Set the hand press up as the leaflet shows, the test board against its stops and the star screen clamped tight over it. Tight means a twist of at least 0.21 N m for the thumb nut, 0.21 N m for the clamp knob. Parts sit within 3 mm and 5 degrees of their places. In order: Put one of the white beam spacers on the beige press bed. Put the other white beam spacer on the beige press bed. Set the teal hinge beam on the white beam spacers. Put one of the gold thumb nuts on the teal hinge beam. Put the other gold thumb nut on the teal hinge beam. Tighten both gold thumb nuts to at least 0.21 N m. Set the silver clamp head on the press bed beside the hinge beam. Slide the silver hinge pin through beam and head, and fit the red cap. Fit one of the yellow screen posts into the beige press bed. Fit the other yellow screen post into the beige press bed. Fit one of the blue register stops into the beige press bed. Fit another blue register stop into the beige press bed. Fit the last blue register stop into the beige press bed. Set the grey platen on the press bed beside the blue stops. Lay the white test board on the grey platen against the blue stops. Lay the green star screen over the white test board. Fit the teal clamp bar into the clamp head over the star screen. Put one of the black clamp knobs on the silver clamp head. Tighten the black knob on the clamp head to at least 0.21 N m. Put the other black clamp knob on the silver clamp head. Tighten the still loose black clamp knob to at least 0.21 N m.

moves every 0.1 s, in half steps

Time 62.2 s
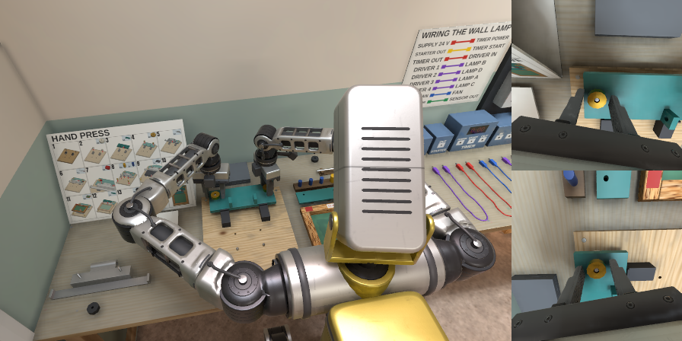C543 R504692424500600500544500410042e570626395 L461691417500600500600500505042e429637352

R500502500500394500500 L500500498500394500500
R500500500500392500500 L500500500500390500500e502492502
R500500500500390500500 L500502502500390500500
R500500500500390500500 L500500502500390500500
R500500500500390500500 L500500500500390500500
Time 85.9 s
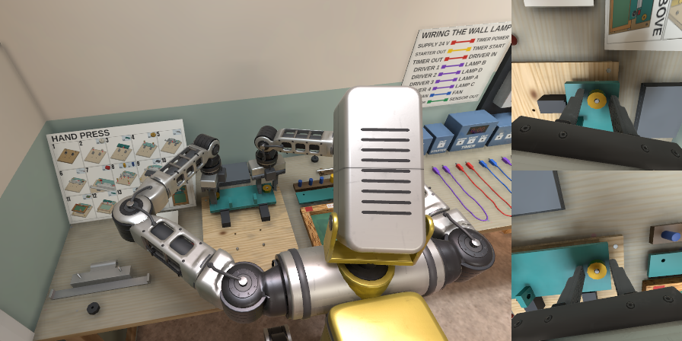C543 R505692423500600500593500536042e571630396 L461692417500600501498499600042e429636352

R500500500500390500500 L500500500500390500500
R500500500500390500500 L500500500498390500500e502494502
R500500500500390500500 L500500500498390500500
R500500500500392500500 L500500500500390500500
R500500502500392500500 L500502500500390500500
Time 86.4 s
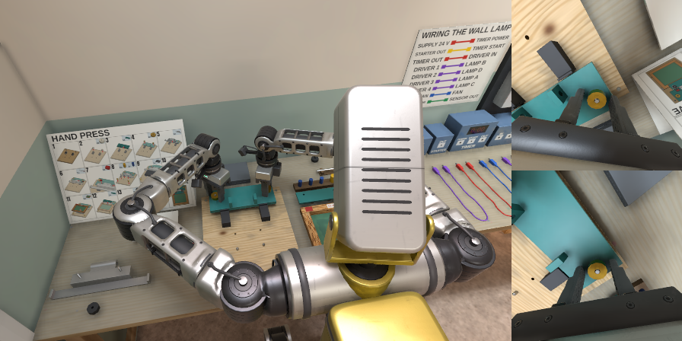C543 R505692424500600500517500599042e572632397 L461692417500600500413500549042e429636353

R500500500500390500500 L500500500500392500500e500496500
R498500500500390500500 L500500500500392500500
R500500500500390500500 L500500500500390500500
R500500500498390500500 L500502500500390500500e502496502
R500500500500392500500 L500500500500390500500
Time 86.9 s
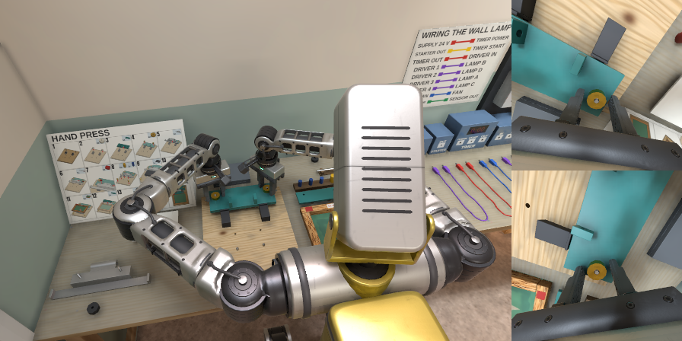C543 R505692424500600500424500565042e572634397 L462692417500600500413500451042e429635353

R500500500500392500500 L500498500500390500500
R500500500500390500500 L498500500500390500500
R498500498500390500500 L498500500500392500500e500496500
R498500498500390500500 L500500500500392500500
R500500500500390500500 L500498500502390500500
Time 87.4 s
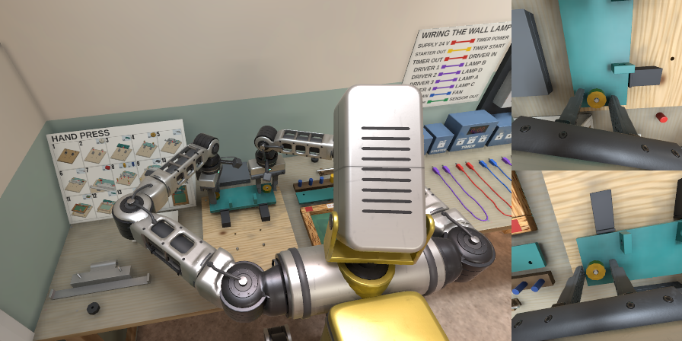C543 R504692424500600500405500468042e572635397 L462692417500600500497500400042e429635353

R500500502500398500500 L500500500500398500500e498494496
R500498500500436500500 L500500500500436500500
hold
R500500500
R500500502500500500474 L500500500500500500474
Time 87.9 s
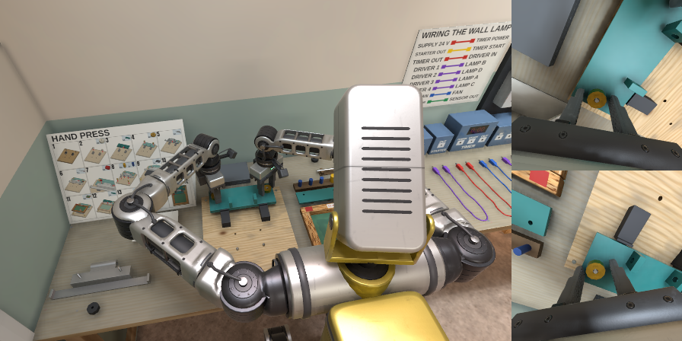C543 R504692424500600500431500427042e572635397 L462692417500600500545500410042e429634352

R500500500
hold
hold
R498500498500508500500 L500500500500508500500
R498500498500544500500 L500500500500542500500
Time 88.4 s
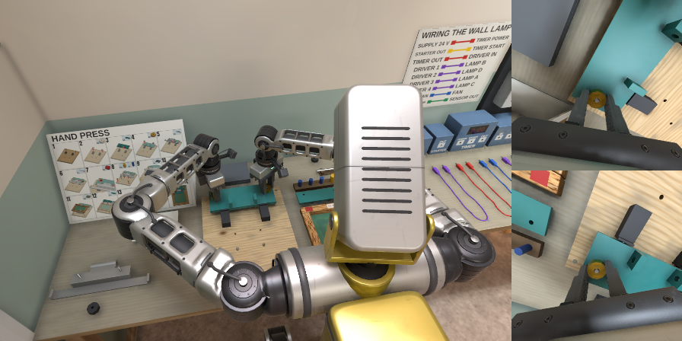C543 R505692424500600500430500429027e572635397 L462692417500600500543500410027e429634352

R498500498500582500500 L500500498500580500500
R498500498500602500500 L500500498500598500500
R498500498500606500500 L500500498500602500500e500500500
R498500498500606500500 L502500498500602500500
R498500498500604500500 L502500500500602500500
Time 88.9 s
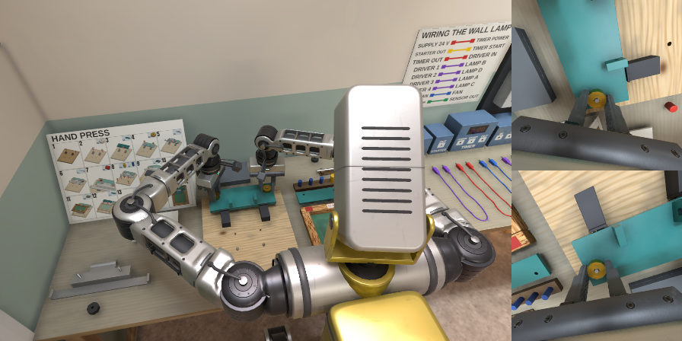C543 R505692425500600500400500509027e572635397 L462692417500600500459500409027e429635353

R498500498500604500500 L500500498500602500500e500500500
R498500498500606500500 L500500498500602500500
R498500498500606500500 L500500498500602500500
R496500498500606500500e498488498 L500500498500602500500e502498498
R496500498500606500500 L500500498500602500500
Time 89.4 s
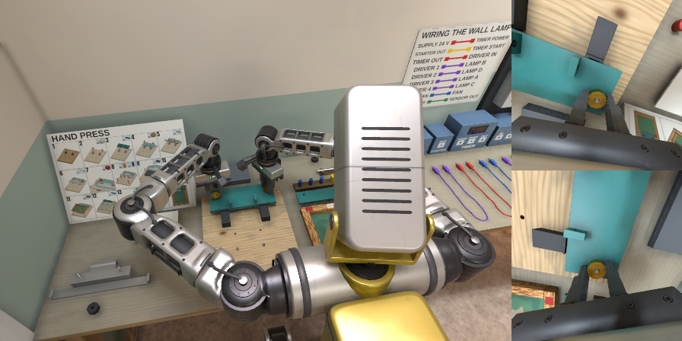C543 R506692424500600500452500588027e572633397 L462692417500600500402500481027e429635353

R496500498500606500500 L500500498500602500500
R496500498500604500500 L500500498500602500500
R496500500500604500500 L500500498500602500500
R496500500500606500500 L500500498500602500500e500496500
R496500500502606502500 L500500498500602500500
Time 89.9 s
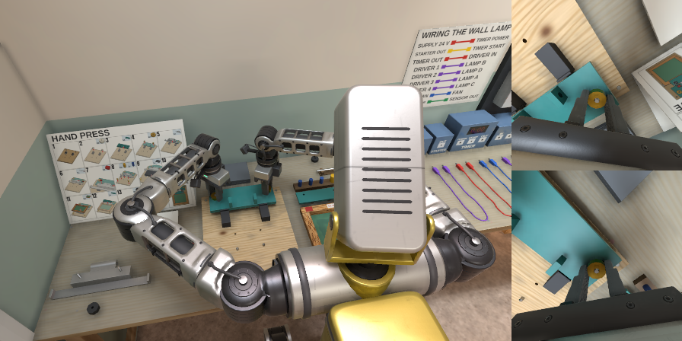C543 R506692424501600500546500589027e571632397 L461692417500600500428500569027e429636353

R498500500502606502500 L500500498500602500500
R498500500500606500500 L498500498500602500500
R498500500500606500500 L498500498500602500500e500498500
R498500500500604500500 L498500498500602500500
R498498500500606500500 L498500498500602500500
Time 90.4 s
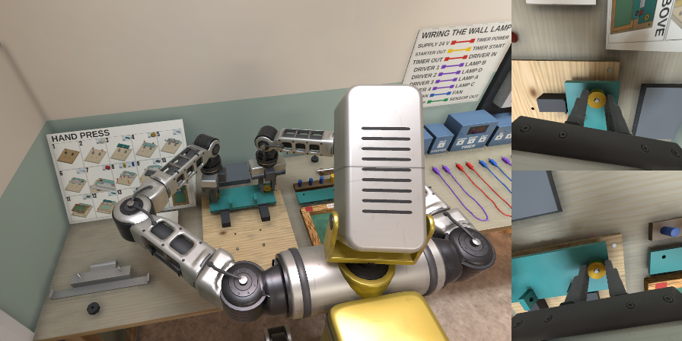C543 R505692423500600500599500511027e571630396 L461692417501600500515500599027e429636352

R498498500502600500500 L498500500500596500500
R500498500500564500500 L498500500500562502500
R500498500500524500500 L500500500500526502500
hold
L500500498
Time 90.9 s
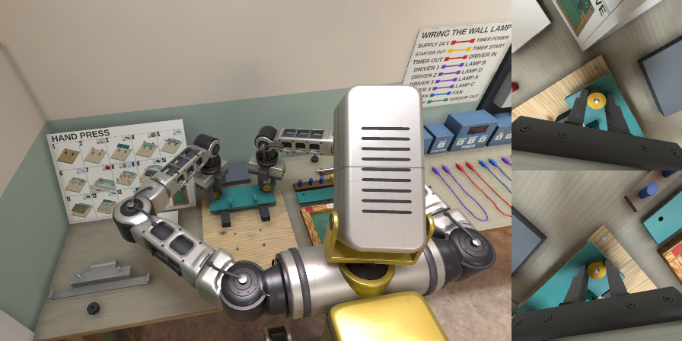C543 R505692423500600500594500465029e571629396 L461692417500600500557500582029e429637353

R500498500500502500515 L500500498500502500515
hold
R500500500
hold
R500498500 L500496500
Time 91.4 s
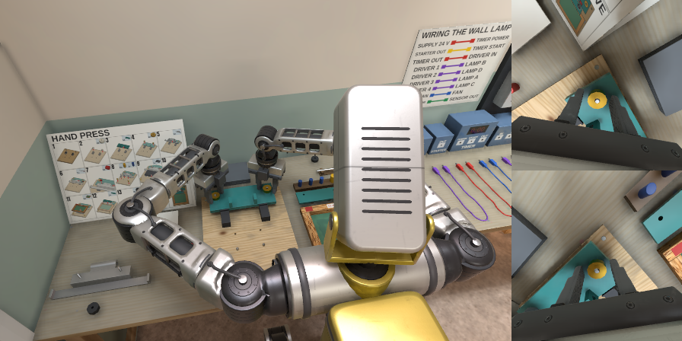C543 R505692424500600500593500464044e571629396 L461692417500600500558500581044e429637352

R500476500 L500474500
R502456500500498500500 L496454498500498500500e498476494
R520460507504488498500 L471456476500492500500
R537474518508478496500 L442470455500486500500
R541486522510472497500 L423484442500480500500
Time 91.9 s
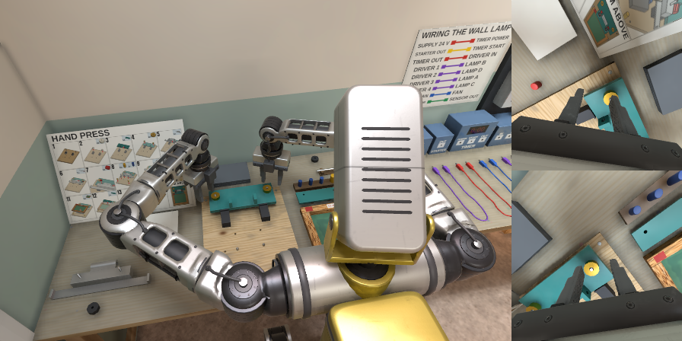C543 R510684426501600504597500475044e575624397 L453683410500600500552500586044e425634346

R541492522512468497496 L415492435500474500540
R543498520514466499500 L414498433500474500500
R543498520514466499500 L416502433500474500500
R543498522514466499500 L416504433498474500500
R541498522514466501500 L414506431498474500500
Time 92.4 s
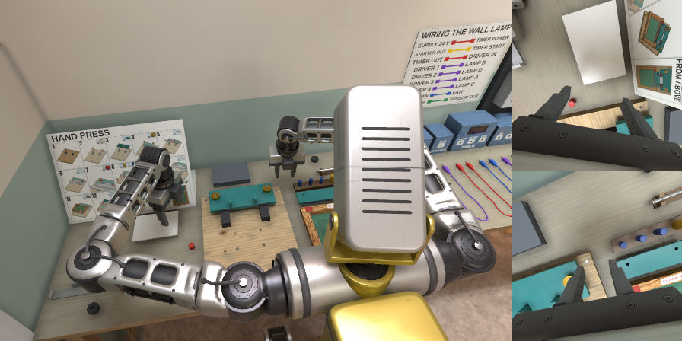C543 R522683432499598518600500507040e588620399 L429683392500600500529500596084e417637323

R539498522512466501500e554486501 L416506431498474500500
R539498522512466503500 L416506431500474500500
R537498520514466503500 L414504431500474500500
R537500520514466505500 L412504429500472500500
R535500520512466505500 L412506431500472500500
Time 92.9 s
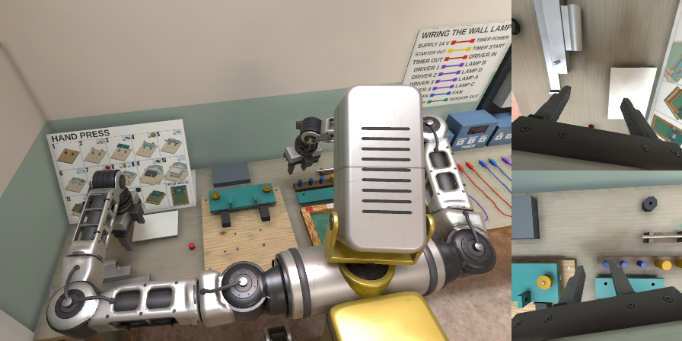C543 R532683438488595528592500539040e604619399 L406684373501600501504499600084e416640303

R537502520512466505500 L414510433498474502500
R537502520512466507500 L415512435498476502500
R537500522512466509500 L421512438500476500500e508510468
R535498520512466509500 L439514453500482500500e507508478
R535498520512466509500 L462518470e505504488
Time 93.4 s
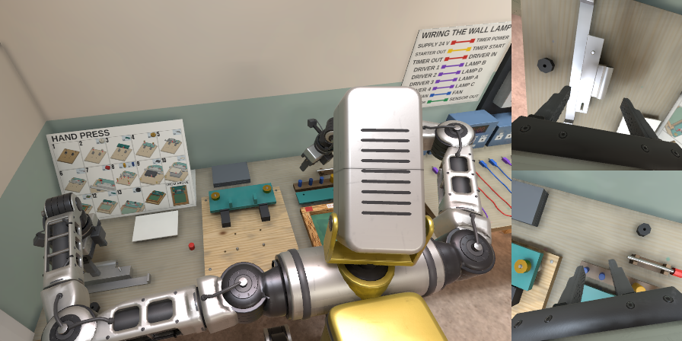C543 R542683443472591532575500566040e621623397 L386688357501600500484500599084e418642293

R535500520510466509500 L483512487500498502500e504500494
R535502518507466510500 L494504496e502504500
R535500518507466510500
R537500518507466510500
R537498516507466512500
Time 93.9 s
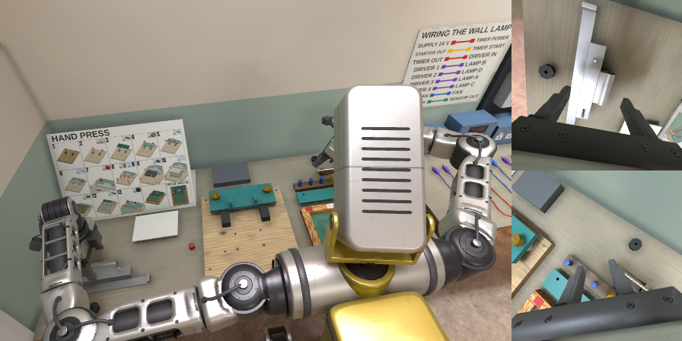C543 R552683448454585526550500587040e635630393 L385689356500600500484500599084e418643292

R537500514507466512500
R537500514507464512500
R535500514505464512500
R535498512503466514500
R535498512503466514500
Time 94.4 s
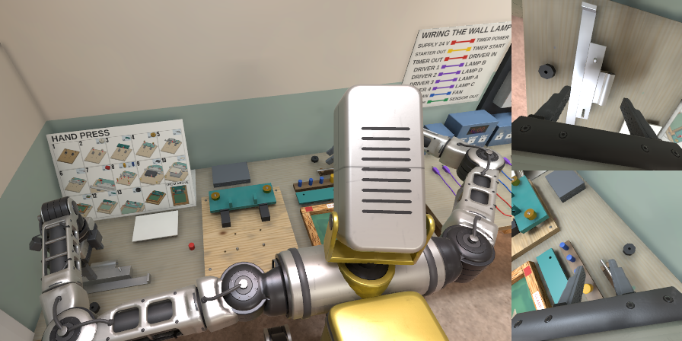C543 R562682452437576513520500598040e642639390 L385689356500600500484500599084e418643292

R537500512503464512500
R539500514501464512500
R537500514501466512500
R535500512501468512500
R535498512499476510500
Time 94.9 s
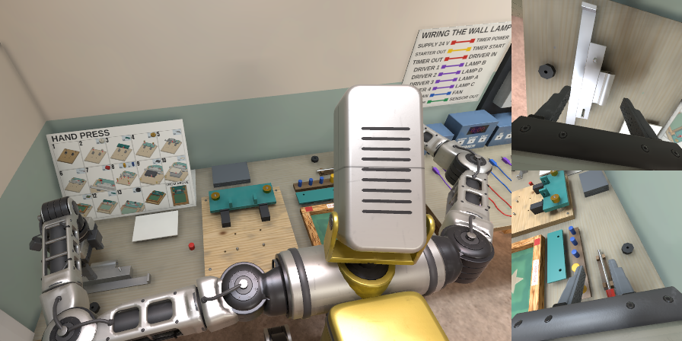C543 R572682456427568492489500599040e638645392 L385689356500600500484500599084e418643292

R531498512500486506500
R518500507500494502500
hold
hold
hold
hold
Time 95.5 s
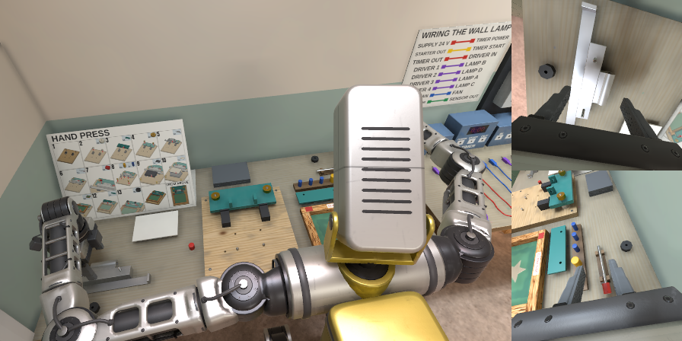C543 R575682457427567489484500599040e635646394 L385689356500600500484500599084e418643292

R502502500 L500502500
R502502502
hold
hold
hold
L502514500
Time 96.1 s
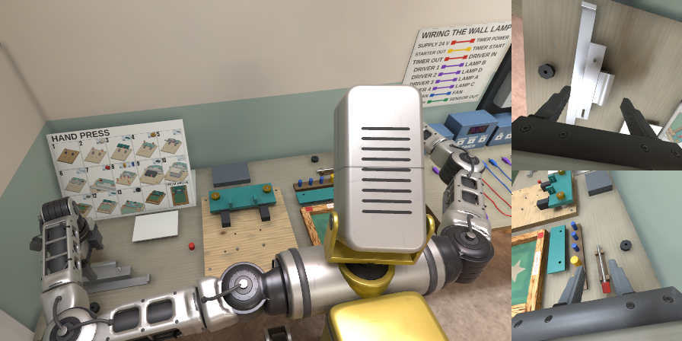C543 R576682457427567489485500599040e635646394 L385689356500600500484500599084e418643292

L502530500
L502542500
L502546498
L502542498
L500532500
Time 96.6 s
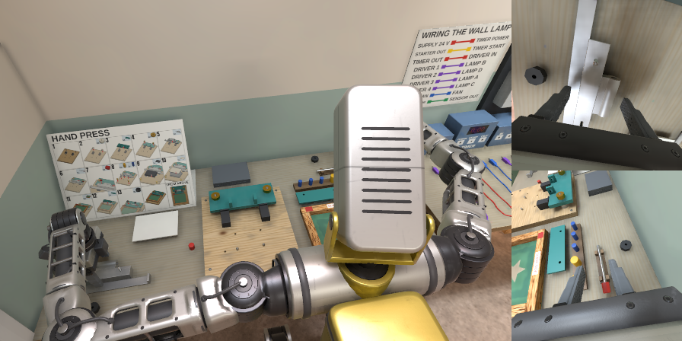C543 R576682457427567489485500599040e635646394 L385700356500600500484500599084e418643292

L500520500
L500510500
hold
hold
L500500500498500500466
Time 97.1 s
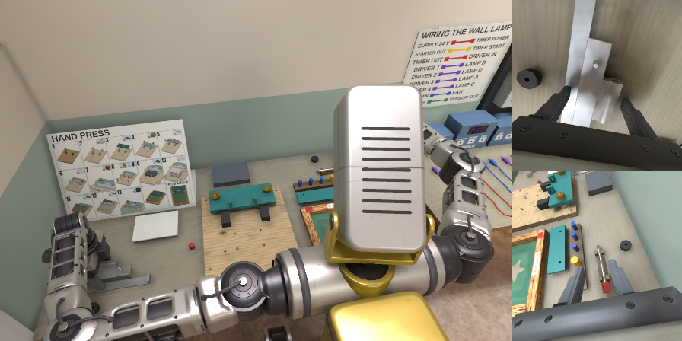C543 R576682457427567489485500599040e635646394 L385703356500600500484500599084e418643292

hold
hold
hold
L500498500
L500488500
L504476502
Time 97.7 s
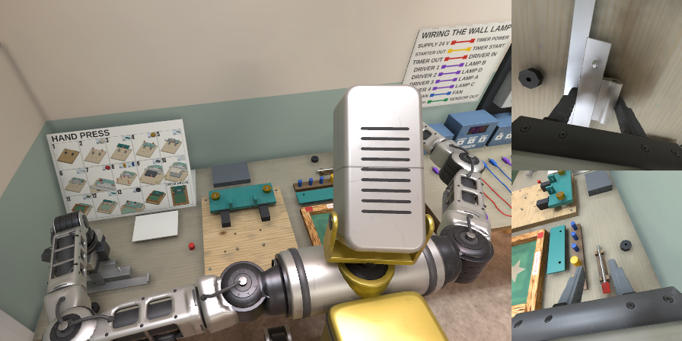C543 R575682458427567489485500599040e635646394 L385701356500600499484501599061e418643292

L531464516
L560456529
L580460538
L588468543
L592476545500500498500
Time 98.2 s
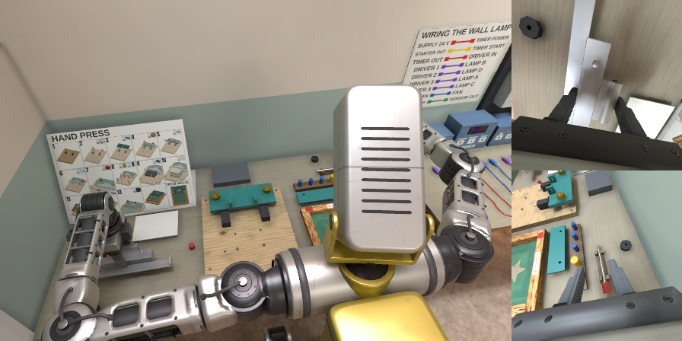C543 R576682458427567489485500599040e635646394 L404693365500600500483500599061e418642294

L590478545
L590478545
L590478545
L590482545
L590486545
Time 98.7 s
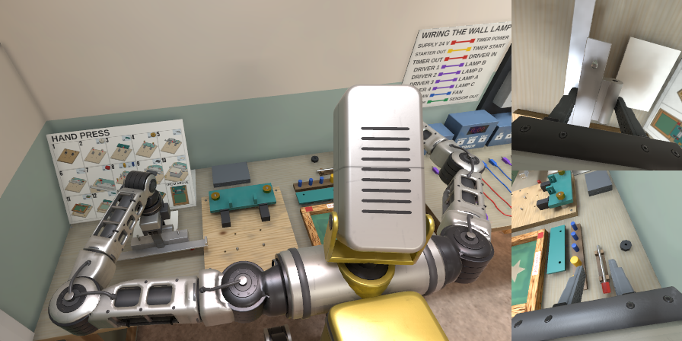C543 R576682458427567489485500599040e635646394 L428688377500600500483500599061e416640305

L592484543
L594480543e504482568
L594480545e508476577
L592480547e513480583
L590480543e519482583
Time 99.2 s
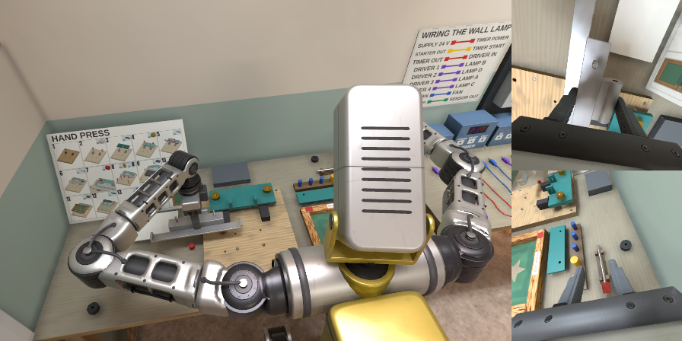C543 R576682458427567489485500599040e635646394 L453684390500600500483500599061e417636325

L590480541e524478579
L590482543
L590484545
L588488543
L582492541
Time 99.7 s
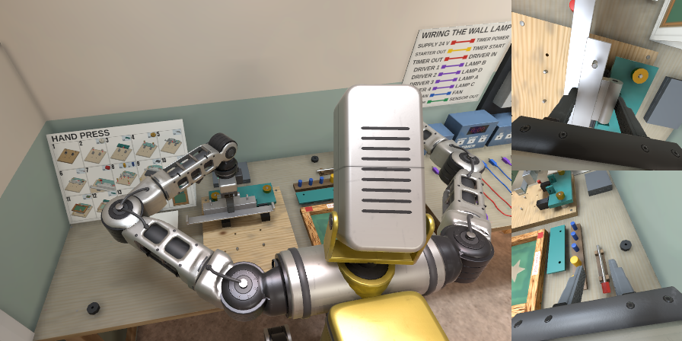C543 R576682458427567489485500599040e635646394 L477681402500600499483501599061e427631348

L566500532
L545506521
L522504509e515492517
hold
L500496500
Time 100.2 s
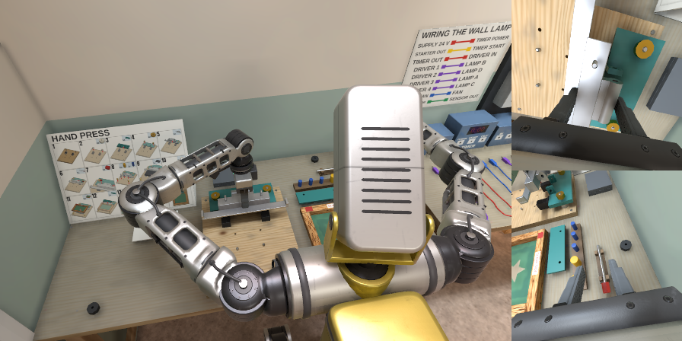C543 R576682458427567489485500599040e635646394 L486682406501600500483500599061e433630357

hold
L500500500
L500510500500502500500
L500520500
L500520500
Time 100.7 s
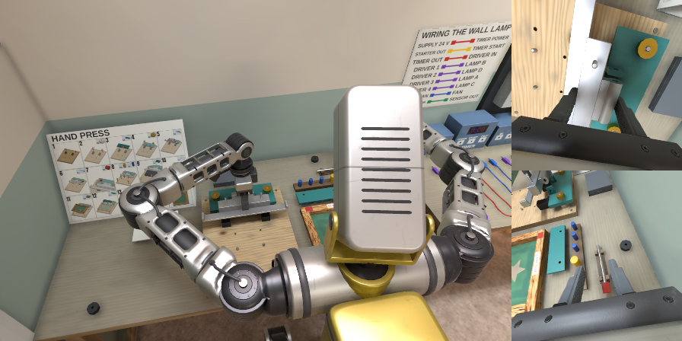C543 R576682458427567489485500599040e635646394 L486685406501600500484500599061e433631357

L500512500
L500510500
L500510500
L500506500
hold
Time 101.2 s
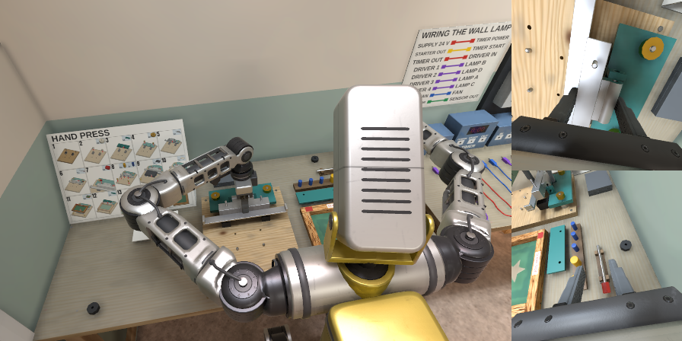C543 R576682458427567489485500599040e635646394 L486688406501600500484500599061e433633357

hold
L500510500
L500522500
L502518500
L502504500
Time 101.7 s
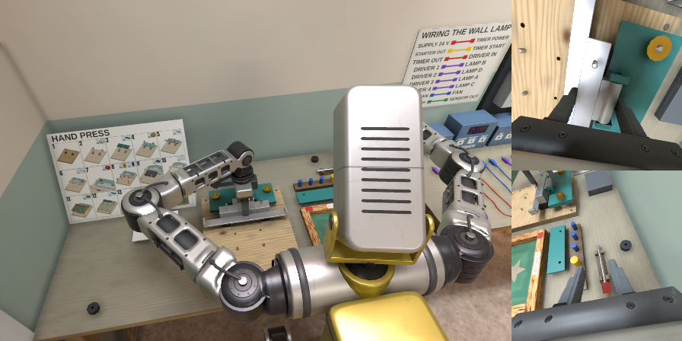C543 R576682458427567489485500599040e635646394 L486692406501600500484500599061e433635357

L500500500
hold
L500502502
L500502504
hold
R500502500
L500502502500502500500
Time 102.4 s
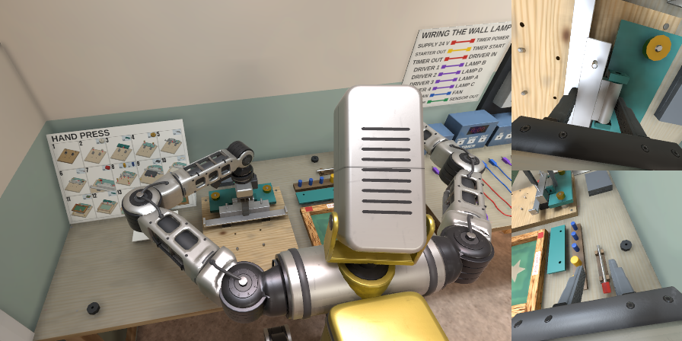C543 R576682457427567489485500599040e635646394 L486692406501600500484500599061e433635358

hold
hold
L500504502500500500515
hold
hold
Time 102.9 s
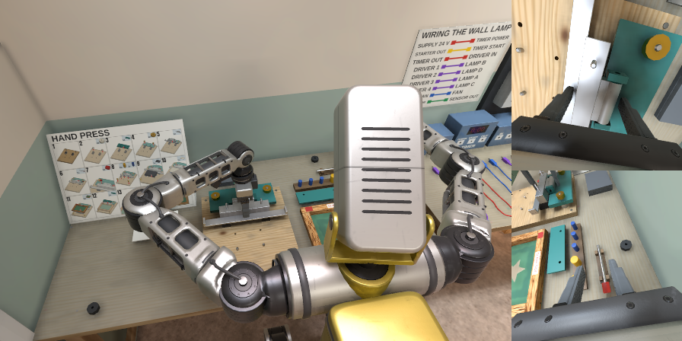C543 R576683457427567489485500599040e635646394 L486693407501600499485501599076e433635358

hold
R504500500 L500494498
R522512505 L502468500
R541528510 L500440498500500502500
R553540515 L489434489499500510500
